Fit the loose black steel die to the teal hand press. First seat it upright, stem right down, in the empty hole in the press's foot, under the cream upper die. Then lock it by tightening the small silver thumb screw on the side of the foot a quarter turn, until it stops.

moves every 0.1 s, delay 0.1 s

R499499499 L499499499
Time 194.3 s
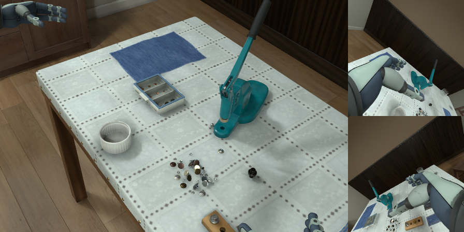C543 R542612309480515597598509519080t513490603i518589604m503589605r489590602e477632219 L431616450594511468470483406081t513510603i518411604m503411605r489410602e330644415

R499501499 L499501499
R499506500e500507500 L499507499e500507500
R499513500e500514500 L499514500e500515500
R499519500e500519500 L499519500e500519500
R499523499e498522500 L499523500e499522498
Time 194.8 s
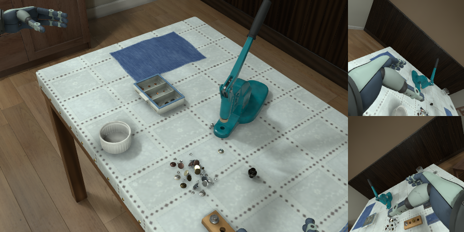C543 R542618310480515597598510519080t513490603i518589604m503589605r489590602e477637219 L431622450594511468470482406081t513510603i518411604m503411605r489410602e330650415

R499523499e498522500 L499523499e499523498
R499521499e499521500 L499521499e500522499
R499519500e500520500 L499518499e500520500
R499518500e500519500 L499518500e500519500
R499518499e500518500 L499518500e500518500
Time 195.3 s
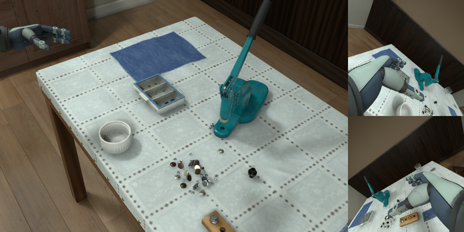C543 R542629309480515597598509519080t513490603i518589604m503589605r489590602e476647219 L431633450594511468470482406081t513510603i518411604m503411605r489410602e330660414

R499517499e500518500 L499518500e500518500
R499517499e500518500 L499517499e500518500
R499517500e500518500 L499517499e500518500
R499518500e500518500 L499517499e500518500
R499517500e500518500 L499517500e500518500
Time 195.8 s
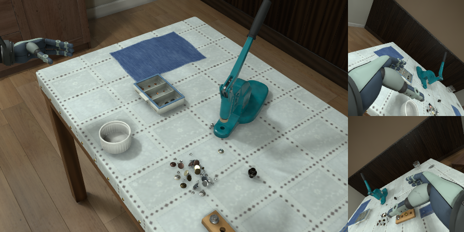C543 R542640309480515597598510519080t513490603i518589604m503589605r489590602e476657219 L431643450594511468470482406081t513510603i518411604m503411605r489410602e330670414

R499517499e500518500 L499517500e500518500
R499515499e500517500 L499515499e500516501
R499510499e502515500 L499510499e500513503
L499504500e500507503
hold
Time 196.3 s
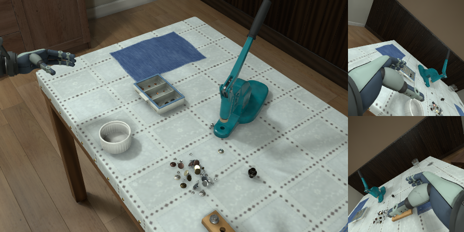C543 R542648309480515597598510519080t513490603i518589604m503589605r489590602e477667219 L431651450594511468470483406081t513510603i518411604m503411605r489410602e330679415

L499500499
hold
hold
hold
Li499500500m500506500r500501500
Li498500500m500528495r500517501
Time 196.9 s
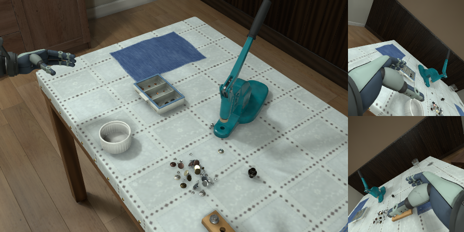C543 R542647309480515597598510519080t513490603i518589604m503589605r489590602e477667219 L431651450594511468470482406081t513510603i518411604m503411605r489410602e330679415

Li496500500m501547477r501544490
Li496500500m502542464r502552464
Lm503522468r502535457
Lr501511467
Lm500502493
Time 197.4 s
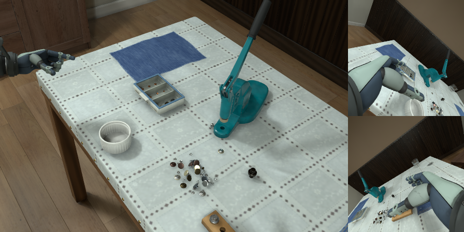C543 R542647309480515597598510519080t513490603i518589604m503589605r489590602e477667219 L431651450594511468470482406061t513510603i513412604m505463569r491466565e330679415

Lm500501495r500500495
L500499499t500499501i500502501m500500496
L506500497501500501500t500495501i500505501e498491503
L514502493502501502500t500492501i500508501e496485505
L525504488503501504500t500489501i500510500
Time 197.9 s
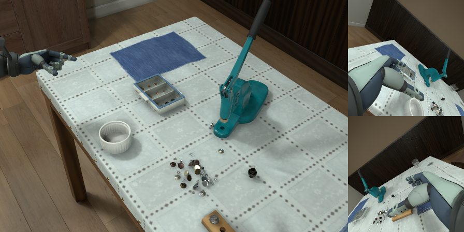C543 R542647309480515597598510519080t513490603i518589604m503589605r489590602e477667219 L434651449594512468470483406056t513508604i513417605m505463562r491466556e329678416

L534506484504502506500t500490501i500510500
L540507482505502507500t500493499i500510500
L544508480505502507500t500494499i500505500
L544508479505502507500t500493499i500504500
L544507479505502507500t500498500i500501500
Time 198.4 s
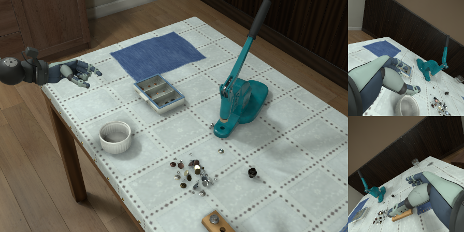C543 R542647309480515597598510519080t513490603i518589604m503589605r489590602e477667219 L455656440590526465468487406035t513494605i513430605m505463562r491466556e335659427

L544507479505502507500t500493500i500511499m500500499r500500499
L545508479505502507500t499500500i500501500m499500500
L545508479505502507500t500497500i500501500m500500501
L545507479506502507500t500498500m500500501
L545507478506503507500
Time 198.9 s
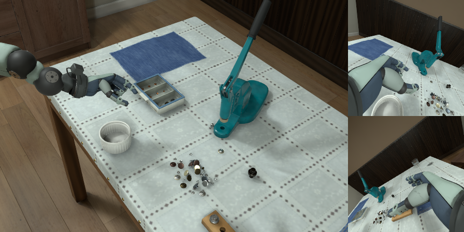C543 R542647309480515597598510519080t513490603i518589604m503589605r489590602e477667219 L480661429584542465466491406028t513489605i513434605m505463563r491466555e361627437

L544508478505503507500
L544507479505502507500
L544507479505502507500
L544508478505502507500
L544508479505502507500
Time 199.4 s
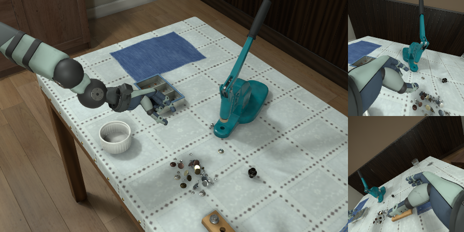C543 R542647309480515597598510519080t513490603i518589604m503589605r489590602e477667219 L505666418575557466462495408026t513488605i513435605m505463563r491466555e396612430

L543508479505502507500
L543507479505502507500
L543507480506502507500
L543508480506502507500
L543510480505502507500e543521464
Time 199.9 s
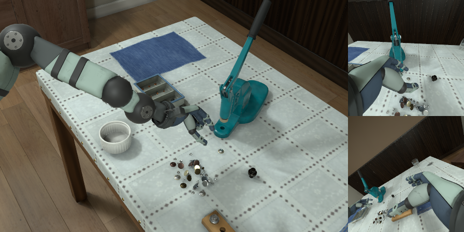C543 R542647309480515597598510519080t513490603i518589604m503589605r489590602e477667219 L533672406563572470458499409026t513488605i513435605m505463563r491466555e429613409

L540512481504502507500e540527464
L531516485503501504500
L523518489
L514516494
L508511496
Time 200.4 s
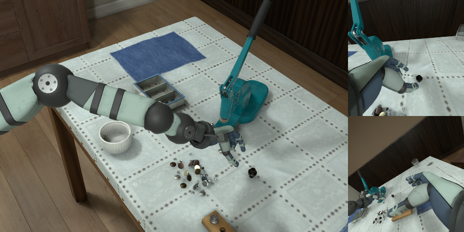C543 R542647309480515597598510519080t513490603i518589604m503589605r489590602e477667219 L549681398557577472456500410026t513488605i513435605m505463563r491466555e443624396

L503505498
hold
hold
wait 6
L497498500
hold
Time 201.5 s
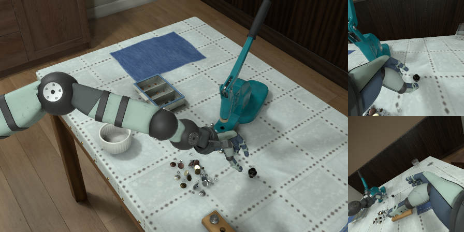C543 R542647309480515597598510519080t513490603i518589604m503589605r489590602e477667219 L550683398558577472457500410026t513488605i513435605m505463563r491466555e445627393

hold
hold
L502505504
L506512506t500498500i500502500
L509516505500501500500t500496500i500504500m500500499
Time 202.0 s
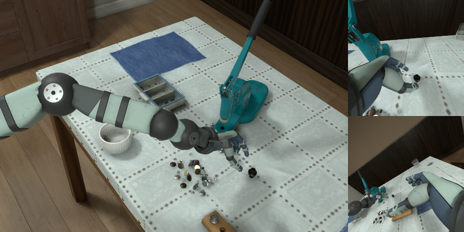C543 R542647309480515597598509519080t513490603i518589604m503589605r489590602e477667219 L551685399558577472457500410026t513488605i513435605m505463563r491466555e446628393

L510517503500501500500t501486498i501513498m500500498r500499499
L509516500t500497500i500503500m500500499r500500501
L508512496t499503500i499496500m500500501r500500501
L506509496
L504506498
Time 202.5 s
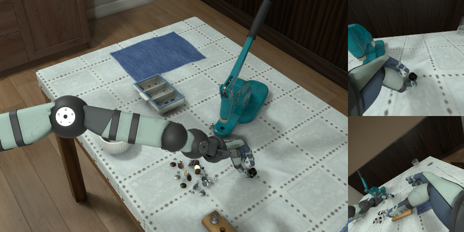C543 R542647309480515597598510519080t513490603i518589604m503589605r489590602e477667219 L557694399557577472456500410021t513484604i513437605m505463562r491466556e451640387

L501504499t500501500
hold
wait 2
Lt500496500i500503500
Lt500495500i500505500
Lt500495500
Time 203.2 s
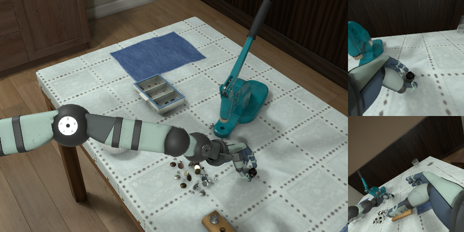C543 R542647309480515597598510519080t513490603i518589604m503589605r489590602e477667219 L558695398557577472456500410021t512484604i512437605m505463563r491466556e451642385

Lt500496500i500504500
Lt500496500i500504500
Lt500496500i500504500
Lt500496500i500504500
Lt500496500
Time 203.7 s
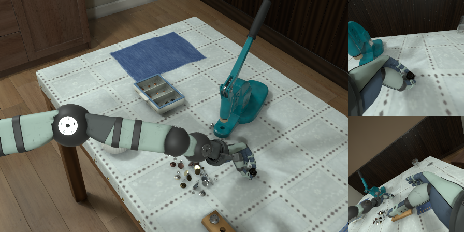C543 R542647309480515597598510519080t513490603i518589604m503589605r489590602e477667219 L558695398557577472456500410011t513477605i513443605m505463563r491466556e451642385

Lt500497499i500504499r500500499
Lt501492498i502509498m500500498r500500498
Lt501487496i502514496m500500497r500500497
Lt501487496
Lt501485496i502514496m500500497r500500498
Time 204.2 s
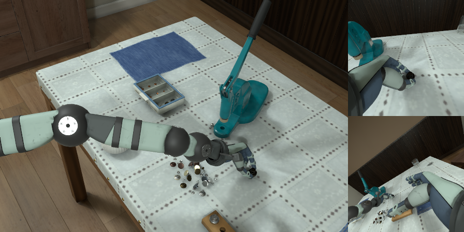C543 R542647309480515597598510519080t513490603i518589604m503589605r489590602e477667219 L558695398557577472456500410009t513475604i513445605m505463560r491466553e451642385

L497494501t501486496r500500498
L496486502m500500497r500500498
L492480507500499500500r500500498
L487479513500497500500
L480484521500494500500t502486496m500500498r500499498
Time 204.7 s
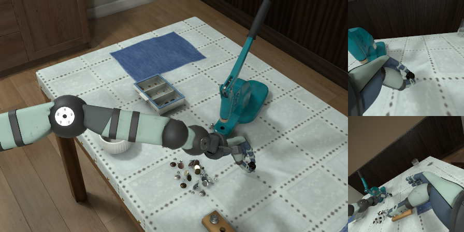C543 R542647309480515597598510519080t513490603i518589604m503589605r489590602e477667219 L555688401558577473458500409008t512475604i513445605m505463557r491466550e449635389

L473493529500491500500
L469498535500489500500
L468500537500488500500m500500498r500499498
L467501536500487500500
L467501536500488500500
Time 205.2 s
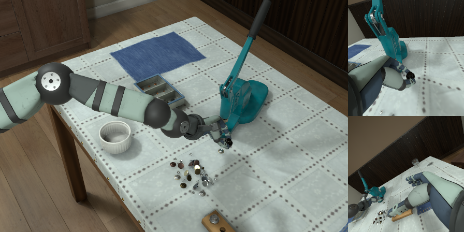C543 R542647309480515597598510519080t513490603i518589604m503589605r489590602e477667219 L541687418562577485476500403008t513475604i513445605m505463554r491465548e442627401

L468500536500488500500
L470500535500488500500
L478502529500490500500
L493504521500493500500
L506505513500495500500
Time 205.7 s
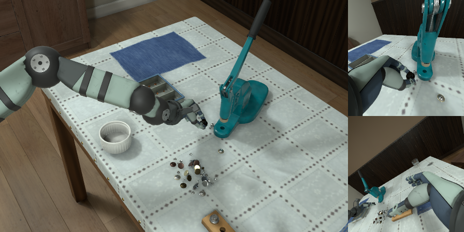C543 R542647309480515597598509519080t513490603i518589604m503589605r489590602e477667219 L527688436564577498496500400008t513475604i513445605m505463553r491464547e434623411

L514505505
L515503500
L512501499
L508499500
hold
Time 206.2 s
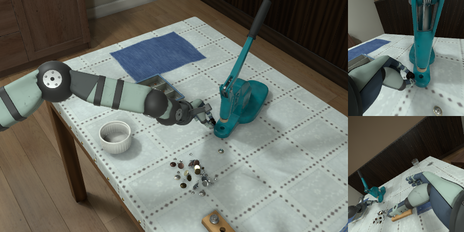C543 R542647309480515597598510519080t513490603i518589604m503589605r489590602e477667219 L534690439564577500499500400008t513475604i513445605m505463553r491464547e440629406

hold
hold
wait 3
Lt503486496m500499499r500499500
hold
hold
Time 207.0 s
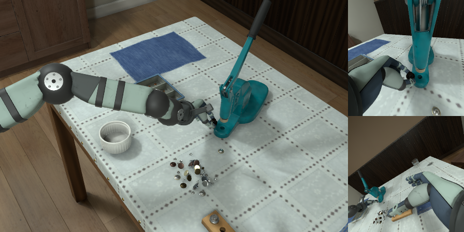C543 R542647309480515597598510519080t513490603i518589604m503589605r489590602e477667219 L534690439564577500499501400009t513475604i513445605m505463553r491464547e441630405

L502499500
L506500499
L507500499
L506500499
L505499500
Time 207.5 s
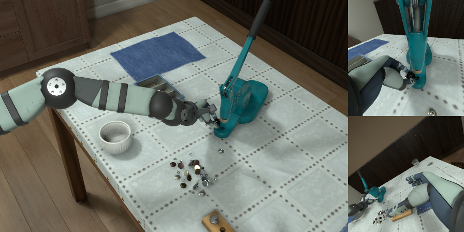C543 R542647309480515597598510519080t513490603i518589604m503589605r489590602e477667219 L537690438564577500499500400009t514475605i513445605m505462552r491463547e443632403

L506499500
L506499500
L505499499
L502498500
L501499500
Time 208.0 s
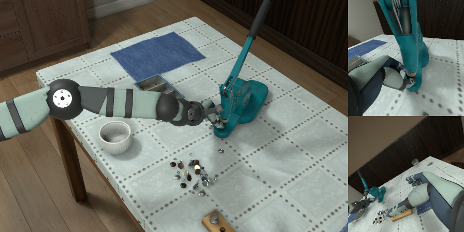C543 R542647309480515597598510519080t513490603i518589604m503589605r489590602e477667219 L541690438564577500499501400009t514475605i513445605m505462552r491463547e446636398

hold
hold
hold
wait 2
L496500500
L495500500
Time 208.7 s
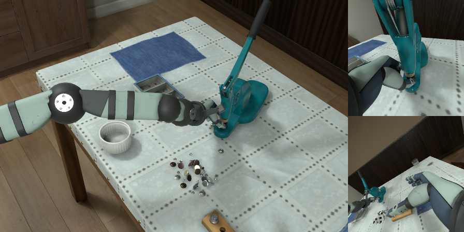C543 R542647309480515597598510519080t513490603i518589604m503589605r489590602e477667219 L542690438564577500499501400009t514475605i513445605m505462552r491463547e446637397

L495500500
L495501500
L495501500
L496501500t500486495
L497501501
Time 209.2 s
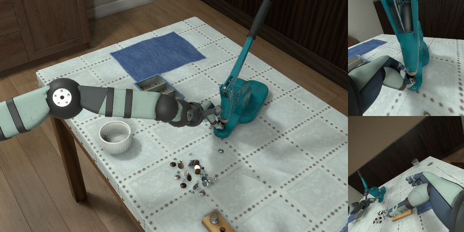C543 R542647309480515597598510519080t513490603i518589604m503589605r489590602e477667219 L540691438564577500499501400009t514475605i513445605m505462552r491463547e445636400

hold
L498500500
hold
hold
L499500500
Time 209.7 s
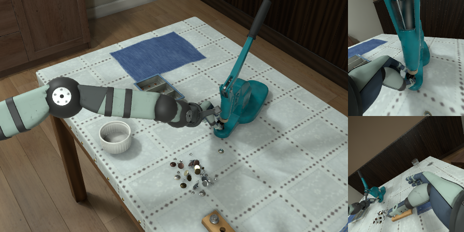C543 R542647309480515597598510519080t513490603i518589604m503589605r489590602e477667219 L540691439564577500499501400009t513475604i513445605m505462552r491463547e445636400

hold
L499500500
L500500500
hold
L500499500
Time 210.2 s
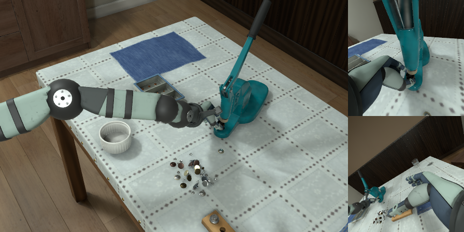C543 R542647309480515597598510519080t513490603i518589604m503589605r489590602e477667219 L540692439564577500499501400009t513475604i513445605m505462552r491463547e445637399

L500499500
L501500499
Lt503487496
L500499500
hold
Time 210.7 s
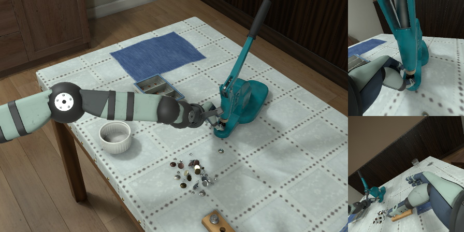C543 R542647309480515597598510519080t513490603i518589604m503589605r489590602e477667219 L541692439564577500499501400009t513475604i513445605m505462552r491463547e446638398

L499500500
hold
hold
hold
L499500500
L500500500
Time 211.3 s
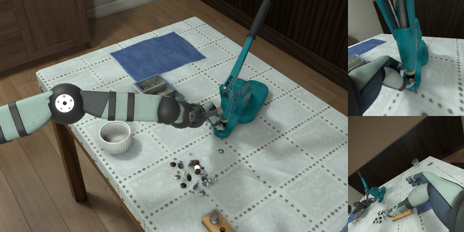C543 R542647309480515597598510519080t513490603i518589604m503589605r489590602e477667219 L541692439564577500499501400009t514475604i513445605m505462552r491463547e446638398

hold
L498501500
hold
hold
hold
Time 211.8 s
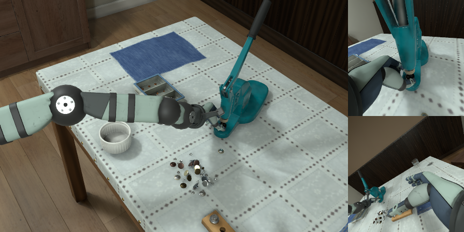C543 R542647309480515597598510519080t513490603i518589604m503589605r489590602e477667219 L542693439564577500499501400009t514475604i513445605m505462552r491463547e447639397

Lt501493498i501507498
Lt499500500i500501500
Lt500501500i500499500
hold
Lt501500500i500499500
Lt500501500i500499500
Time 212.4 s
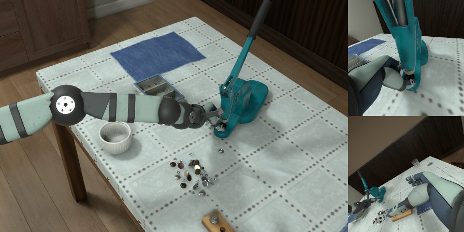C543 R542647309480515597598510519080t513490603i518589604m503589605r489590602e477667219 L542693439564577500499501400011t513477604i513443606m505462552r491463547e447639397

Lt500504500i500496500m500501504r500501503
Lt500505500m500502506r500502505
Lt499504500m500502506r500502506
Lm500500505r500501505
Lm500499504r500501503
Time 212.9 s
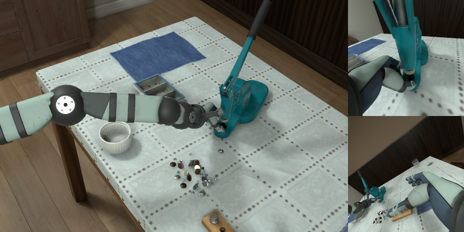C543 R542647309480515597598510519080t513490603i518589604m503589605r489590602e477667219 L542693439564577500499501400017t513481604i513440606m505464559r491466553e447639397

hold
Lr500500501
Li499500500
hold
L495498500500501500500
L488496500501502501500
L482494501502503502500t500497500i500505500
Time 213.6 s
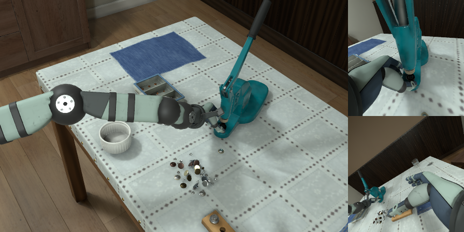C543 R542647309480515597598510519080t513490603i518589604m503589605r489590602e477667219 L541693439564577500499501400018t513482604i512439606m505463562r491466555e446638399

L481494503502505503500t500495500i500507500
L485496503503508504500i500507500
L492499503505511506500t500496500
L496500503506513507500t500496500
L498501503506513508500
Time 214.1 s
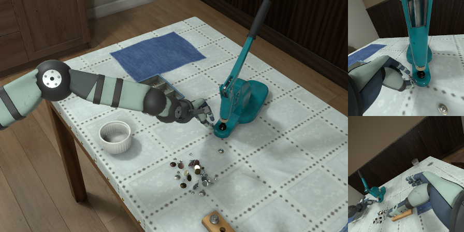C543 R542647309480515597598509519080t513490603i518589604m503589605r489590602e477667219 L534691440558582497486506401010t513477604i513446606m505463562r491466555e439629407

L498500504506513508500t500497499i501505498
L498500503505514507500t500499500i500501500
L498501504505514507500
L498502504506513507500
L499501503506512506500
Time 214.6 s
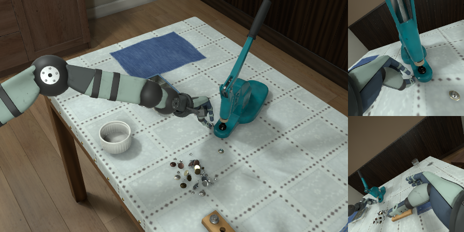C543 R542647309480515597598510519080t513490603i518589604m503589605r489590602e477667219 L533692441544590492459512410005t513474604i513448606m505463562r491466555e437627409

L499500502504509505500
L498500501502506503500
hold
hold
hold
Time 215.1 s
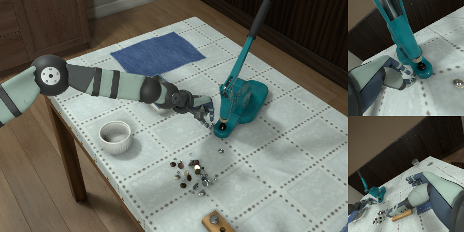C543 R542647309480515597598510519080t513490603i518589604m503589605r489590602e477667219 L532693442535593492445514418006t513474604i513448606m505463562r491466555e437627409

hold
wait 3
L504498506
L509498511
L510501511
L507502509
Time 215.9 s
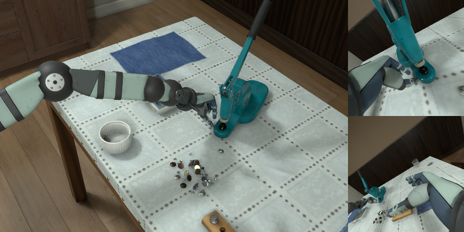C543 R542647309480515597598510519080t513490603i518589604m503589605r489590602e477667219 L535693445535593492445514417006t513474604i513448606m505463562r491466555e439630408

L503504505
L500506502501499500500
L497506498
L496505495
L497506496
